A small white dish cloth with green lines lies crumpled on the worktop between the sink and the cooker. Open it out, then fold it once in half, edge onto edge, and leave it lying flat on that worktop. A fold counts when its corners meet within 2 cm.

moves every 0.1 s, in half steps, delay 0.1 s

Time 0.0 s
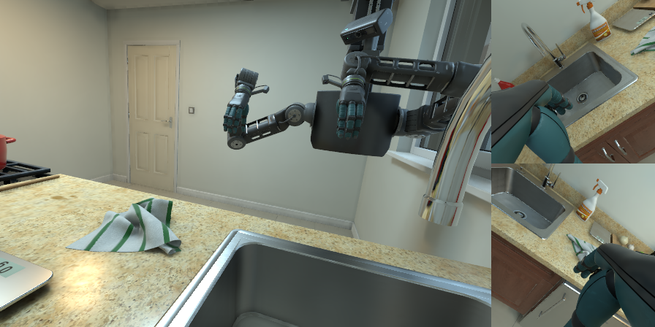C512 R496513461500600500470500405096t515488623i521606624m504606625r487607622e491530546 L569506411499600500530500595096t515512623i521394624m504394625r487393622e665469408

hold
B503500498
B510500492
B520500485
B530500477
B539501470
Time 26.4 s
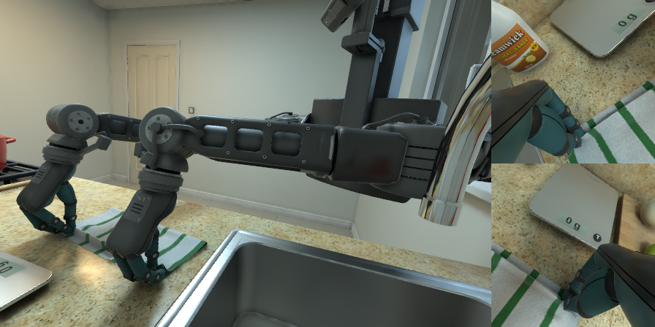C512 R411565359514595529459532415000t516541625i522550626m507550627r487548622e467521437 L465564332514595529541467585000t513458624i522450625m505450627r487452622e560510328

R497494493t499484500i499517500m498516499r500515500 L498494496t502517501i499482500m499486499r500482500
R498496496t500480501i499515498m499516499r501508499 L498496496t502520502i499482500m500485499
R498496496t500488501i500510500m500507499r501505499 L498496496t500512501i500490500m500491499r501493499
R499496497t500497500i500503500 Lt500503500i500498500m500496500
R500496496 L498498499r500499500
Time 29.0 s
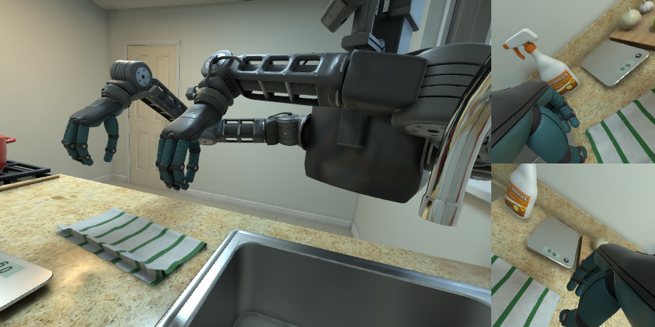C512 R419531375500600500456500410029t515525624i521568625m504569625r488569622e463518473 L473530349500600500544500590029t515475624i521432625m504431625r487431622e564489327

hold
L499522495
L499564486
L498594480497500501500e504540481
L499602478e502540485
L497598477499500502500e501542487
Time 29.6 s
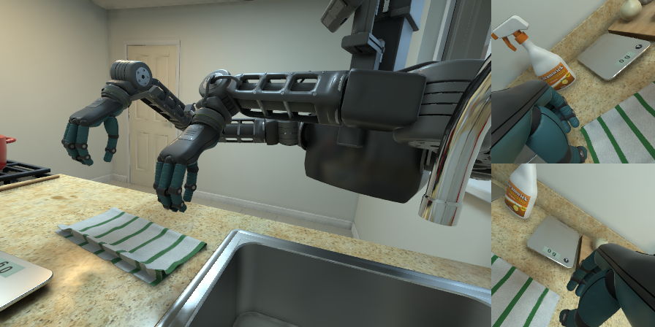C512 R419531375500600500456500410029t515525624i521568625m504569625r488569622e463518472 L473542346500600500544500590029t515475624i521432625m504431625r487431622e564494325

L496592476499500502500e503544488
L494572475e499534495
L490546473
R500500500 L489524475
L491518480
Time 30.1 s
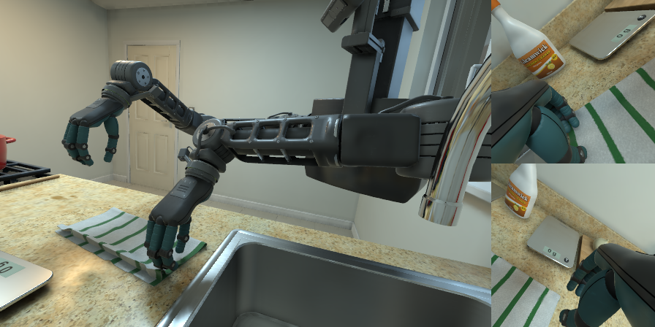C512 R420531375500600500456500410029t515525624i521568625m504569625r488569622e463518473 L471564340499600499544501590029t515475624i521432625m504431625r487431622e564504322

L495514490
hold
L501508498
hold
Lt501498500i501499500
L503506499
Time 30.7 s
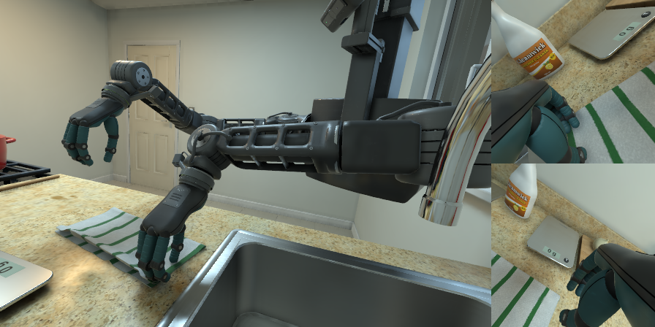C512 R419531375500600500456500410029t515525624i521568625m504569625r488569622e463518473 L470565337499600499544501590029t514476624i521432625m504432625r487431622e564505322

L499502497t501498501m500499501
L497498493t501498501
L496498488
L495502485
L496506491i499500500
L498508496t500499499
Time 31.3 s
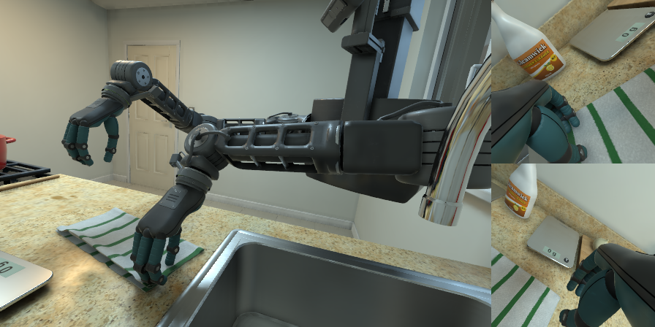C512 R419531375500600500456500410029t515525624i521568625m504569625r488569622e463518473 L469565335499600499544501590028t515474625i522431625m504432626r487431622e564505322

L500510500
hold
L502510501m500499500
L502504501
L502480501t501499500
L502450504i501500500
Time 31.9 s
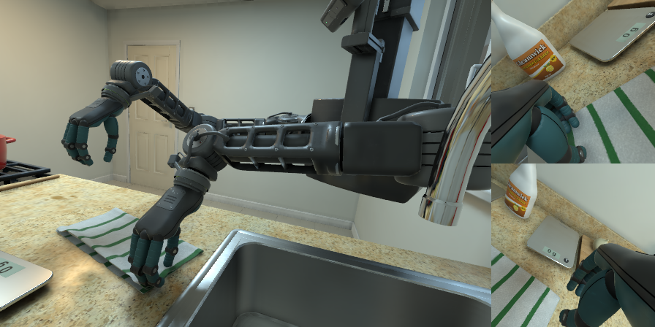C512 R419531375500600500456500410029t515525624i521568625m504569625r488569622e463518473 L469565334499600499544502590028t515475624i521432625m504432625r487431622e564506322

L504426516e500460504
L508416530t500501500e499452509
L512414542501500498500e500456512
L513416548i499500500e497458517
L514416550503500499500e496458519
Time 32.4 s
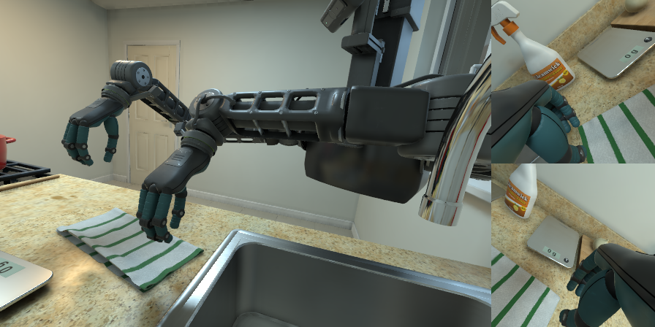C512 R419531375500600500456500410029t515525624i521568625m504569625r488569622e463518472 L470547340499600499544501590028t515474624i522432625m504431625r487431622e564496323

L513424545503500499500
L508454526
hold
hold
hold
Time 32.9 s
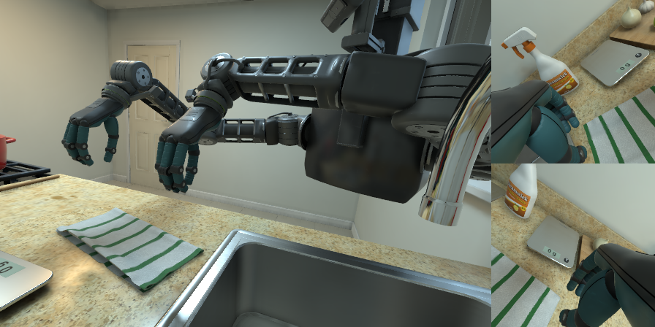C512 R419531375500600500456500410029t515525624i521568625m504569625r488569622e463518473 L473531349500600500543500590028t515475624i521432625m504431625r487431622e564489327

hold
hold
hold
hold
hold
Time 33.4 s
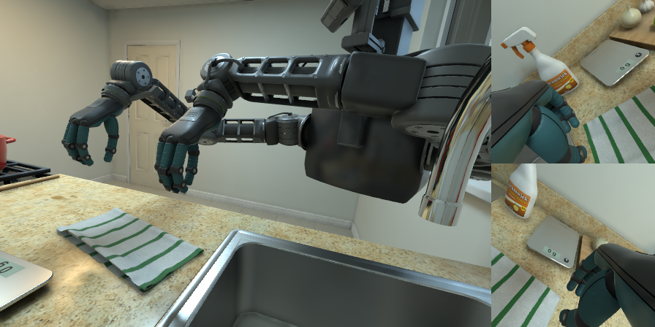C512 R419531375500600500456500410029t515525624i521568625m504569625r488569622e463518473 L473532349500600500544500590028t515475624i521432625m504431625r487431622e564489327

hold
hold
hold
hold
hold
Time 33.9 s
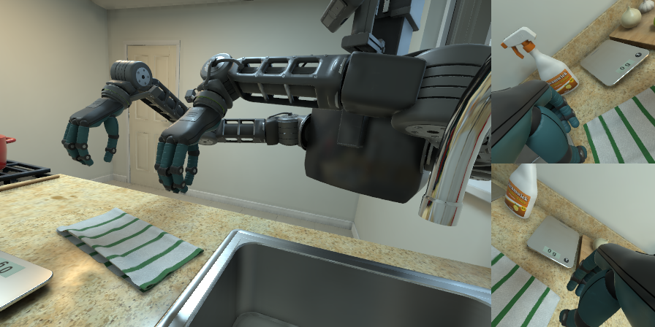C512 R419531375500600500456500410029t515525624i521568625m504569625r488569622e463518473 L473532349500600500544500590028t515475624i521432625m504431625r487431622e564489327

done
